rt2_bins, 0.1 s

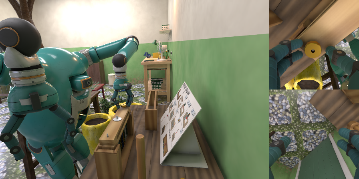R 310 -462 294, 0 0 -100, 68 74 0, 84, tips 0 -51 145, 12 50 147, -12 50 147. L 350 33 195, 0 0 -100, -70 -72 0, 40, tips 0 29 146, 12 -28 147, -12 -28 146. Base. Camera 589 -726 504, -21 94 -28, 98 20 -6

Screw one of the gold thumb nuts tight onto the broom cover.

0 128 128 128 128 128 128 85 128 128 128 128 128 128 128 128 128 128 128 128 128 128 165 174 128 128 128 128 128 128 128 128 128 128 128 128
